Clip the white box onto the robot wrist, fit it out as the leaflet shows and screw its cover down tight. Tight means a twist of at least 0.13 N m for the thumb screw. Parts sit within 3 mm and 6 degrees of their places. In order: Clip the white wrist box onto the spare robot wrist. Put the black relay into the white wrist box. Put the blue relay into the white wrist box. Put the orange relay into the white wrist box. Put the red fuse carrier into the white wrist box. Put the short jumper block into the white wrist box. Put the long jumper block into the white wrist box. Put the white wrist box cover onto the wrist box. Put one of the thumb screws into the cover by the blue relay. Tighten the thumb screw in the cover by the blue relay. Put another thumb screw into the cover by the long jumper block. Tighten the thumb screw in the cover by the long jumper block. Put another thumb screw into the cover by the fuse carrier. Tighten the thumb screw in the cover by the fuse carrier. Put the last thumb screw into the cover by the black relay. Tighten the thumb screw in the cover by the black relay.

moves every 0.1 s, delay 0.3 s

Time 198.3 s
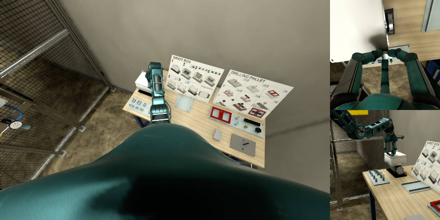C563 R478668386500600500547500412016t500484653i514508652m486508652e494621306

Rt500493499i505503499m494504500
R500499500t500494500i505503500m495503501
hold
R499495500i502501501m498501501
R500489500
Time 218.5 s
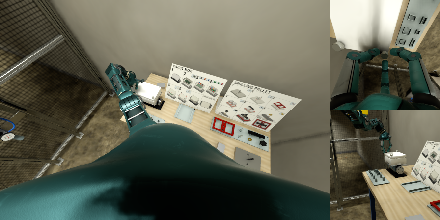C563 R441668376500600499442499418029t500477652i520511653m481511652e464606307

R501500501501480500500
hold
hold
Rt500501500i498499500m501500500
Rt500505500i495497500m504498500
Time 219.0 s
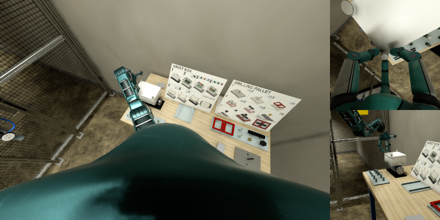C563 R441667377501600500508500400029t500477652i520511653m481511652e472619301

hold
Rt500505500i495497499m504498500
Rt500505500i496498499m504498500
Rt500501499m502499499
Rt500506497i492495496m508495496
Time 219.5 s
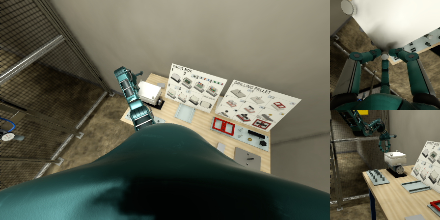C563 R441667377500600500508500400021t500481652i516509653m484509652e473619301

Rt500510495i486492492m514492492
Rt500512494i484491490m515491491
R500500500500517500500i485491491
R499500499500540500500
R499500499500556500500
R499500500500560500500
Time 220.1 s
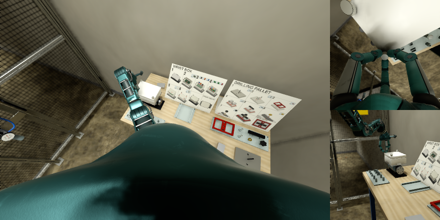C563 R441668377500600500506500400014t500484651i513507652m486508652e473619301

R500500499502560502500
R500500499506560504500
R500500498508561508500
R501500498509560511500
R501500498508560514500
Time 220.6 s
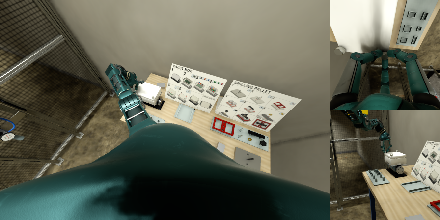C563 R441668377498600502420500439014t500484651i513507651m487508651e464606308

R501500498506560516500
R501500499503559517500
R501499499499558518500
R500499500496558518500
R500499500494558518500t500509496m516491490
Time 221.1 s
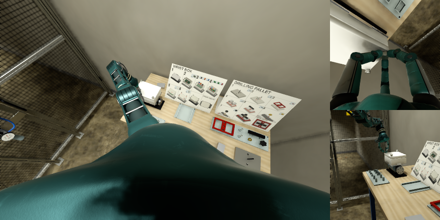C563 R441668376489597524410480539014t500485651i513507651m486508652e463598313

R500499500492558517500
R500500501490558516500
R500500501488558514500
R500500501486559511500
R500500502485560508500t500508497i483491490m514492492
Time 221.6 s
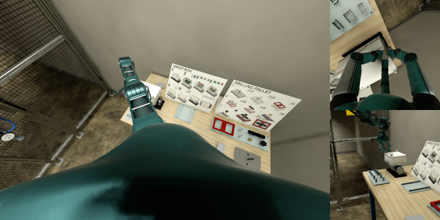C563 R441668376489596527494472596014t500485650i513508652m486508652e471597317

R499500502484560505500
R499500502486560503500
R499500501488561501500
R500500500492560501500t500510495
R500500500497559501500
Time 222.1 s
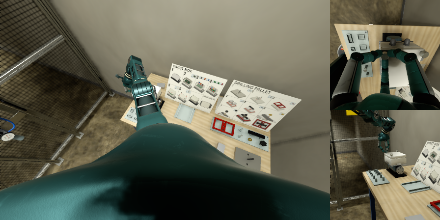C563 R441668377498600509584497554014t500484652i513508652m487507651e477597319

R500500499500559501500
R500500499501560500500
R499500499501545501500
R499500499502523501500
hold
